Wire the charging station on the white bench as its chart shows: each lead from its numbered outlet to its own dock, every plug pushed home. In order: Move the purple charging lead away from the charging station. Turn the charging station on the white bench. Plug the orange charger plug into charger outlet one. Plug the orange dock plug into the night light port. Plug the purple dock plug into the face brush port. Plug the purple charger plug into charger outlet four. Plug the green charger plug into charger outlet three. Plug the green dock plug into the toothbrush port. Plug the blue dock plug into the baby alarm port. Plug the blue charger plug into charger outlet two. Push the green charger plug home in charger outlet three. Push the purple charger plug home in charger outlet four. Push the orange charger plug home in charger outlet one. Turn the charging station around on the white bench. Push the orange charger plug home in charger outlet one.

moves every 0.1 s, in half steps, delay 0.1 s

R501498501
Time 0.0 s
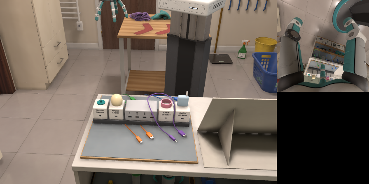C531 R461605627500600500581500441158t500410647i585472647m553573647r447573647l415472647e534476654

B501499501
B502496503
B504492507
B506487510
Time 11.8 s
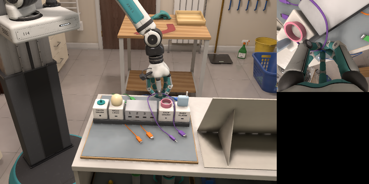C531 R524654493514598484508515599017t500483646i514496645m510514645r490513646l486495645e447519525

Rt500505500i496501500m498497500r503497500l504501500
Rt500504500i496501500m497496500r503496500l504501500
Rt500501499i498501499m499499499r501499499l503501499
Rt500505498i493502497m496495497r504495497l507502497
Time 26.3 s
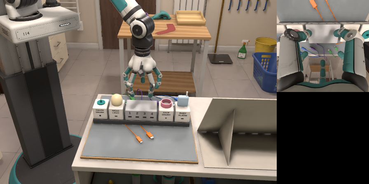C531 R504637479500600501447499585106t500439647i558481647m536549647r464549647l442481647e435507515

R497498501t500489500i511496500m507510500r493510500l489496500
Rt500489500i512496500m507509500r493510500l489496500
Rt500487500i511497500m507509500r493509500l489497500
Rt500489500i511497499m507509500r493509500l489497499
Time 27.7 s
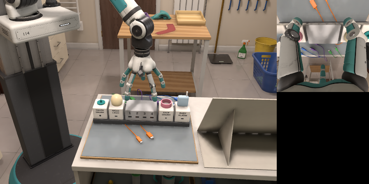C531 R503638479500600500447500585158t500410647i585472646m553573647r447573647l414472646e436507516

R497514501
R497518501
R496520500
R497520498
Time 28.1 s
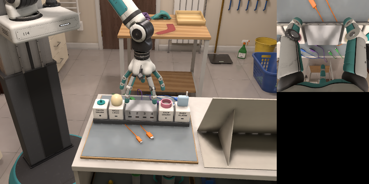C531 R503641479500600500447500585158t500410647i585472646m553573647r447573647l414472646e437509515

R496512500
R497504501
hold
hold
R497512501
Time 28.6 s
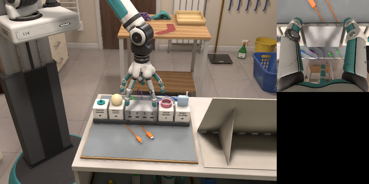C531 R503644479500600500447500585158t500410647i585472646m553573647r447573647l414472646e438511514

R499528502
R500538500
R500540500
R498538499
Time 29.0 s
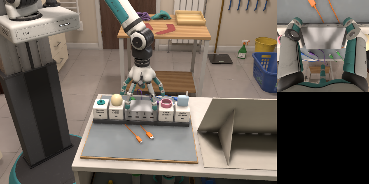C531 R504649479500600500447500585158t500410647i585472646m553573647r447573647l414472646e440515514

R498532499
R498526499
R497520498
R496510500
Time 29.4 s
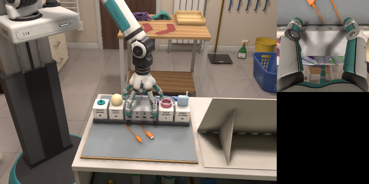C531 R504657479500600500447500585158t500410647i585472646m553573647r447573647l414472646e442520512

R497502501
hold
hold
R496500500t500502500i498501500m499499500r501498500l503501500
Rt500505500i495502500m497496500r503496500l506502500
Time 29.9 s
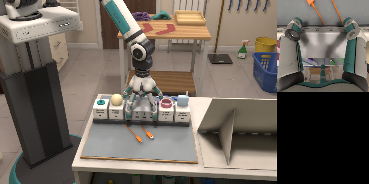C531 R504659479500600500447500585158t500410647i585472646m553573647r447573647l414472646e442521512

R497498501502498501500t500505500i495502500
R497498501t500504500i495501500m498497499r502497499l505501500
R497498501500500500500t500503500i495501500m498497499r502497499l505501500
Rt500503500i495501500m498497500r502497500l505502500
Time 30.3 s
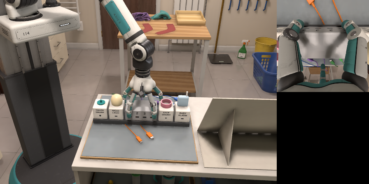C531 R504659479500600500446500584153t500416647i580474647m550569647r450569647l421474646e443522512

Rt500503500i495502500m497496500r503496500l505502500
Rt500503500i500501500m497496500r503496500l505502500
Rt500503500i501500500m497496500r503496500l505501500
Rt500503500m497496500r503496500l505502500
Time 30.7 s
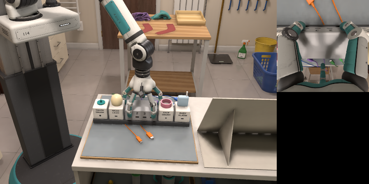C531 R504659479500600500447500585143t500419647i576475646m547564647r454564647l427476646e442521512

Rt500498500m500499500r503496500l505502500
Rt500498500r503496500l505502500
Rr503496500l501500500
Rr503496500
Rm499500500r503496500
Rr503496500
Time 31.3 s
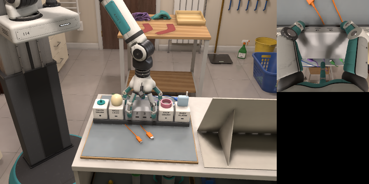C531 R504659479500600500447500585138t500418647i577475646m547563646r459557647l431477646e443521512

Rr503496500
Rr503496500
Rr503496500
Rr503496500
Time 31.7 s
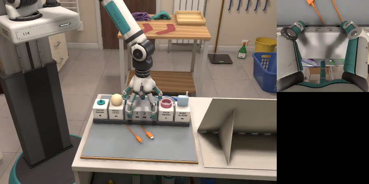C531 R504659479500600500447500585134t500418647i577475646m546563646r462553647l431477646e443521512

Rr503496500
Rr503496500
Rr503496500
Rr503496500
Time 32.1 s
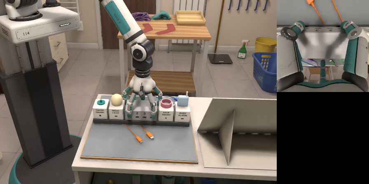C531 R504659479500600500447500585131t500418647i577475646m546564646r465548646l431477646e443521512

Rr503496500
Rr503496500
Rr503496500
Rr503496500
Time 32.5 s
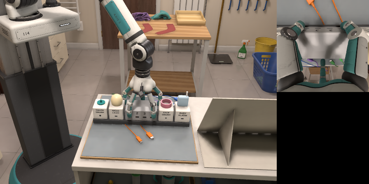C531 R504659479500600500447500585127t500418647i577475646m546564646r468544647l431477646e443521512

Rr503496500
Rr503496500
Rr503496500
Rr503496500
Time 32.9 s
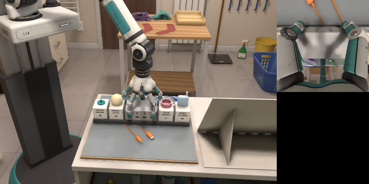C531 R504659479500600500447500585124t500417647i577475646m546564646r472539647l431477646e443521512

Rr503496500
Rr503496500
Rr503496500
Rr503496500
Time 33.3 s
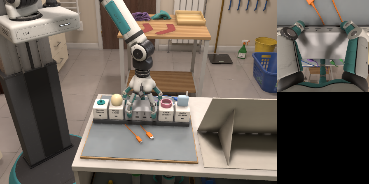C531 R504659479500600500447500585120t500417646i577475646m546564646r475535647l431477646e443521512

Rr503496500
Rr503496500
Rr503496500
Rr503496500
